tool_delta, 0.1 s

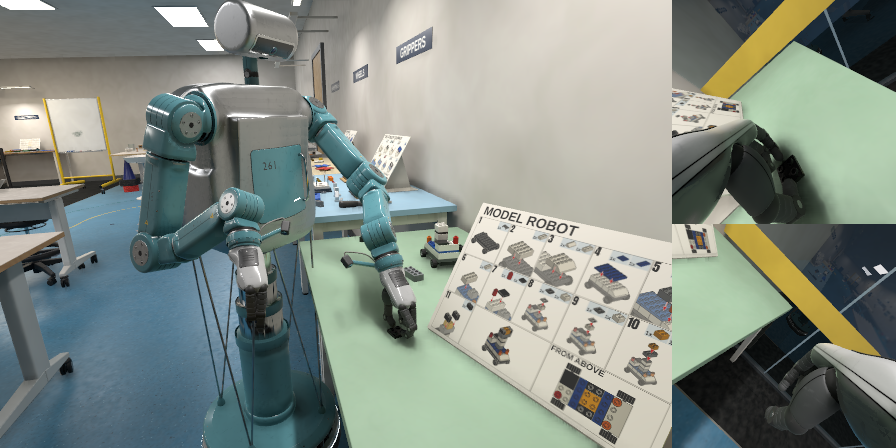R -157 356 639, 0 100 0, 22 0 -98, 15, tips 15 26 124, 15 68 125, 7 44 74. L 117 455 741, 0 100 0, -42 0 91, 17, tips 17 -24 106, 17 -70 107, 6 -43 74. Base. Camera 458, -1 27 96, 100 4 0

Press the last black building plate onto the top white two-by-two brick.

R500500500500500500499t500500500i500500500m500500500 L500500500500500500493t501495500i500505500m500500501
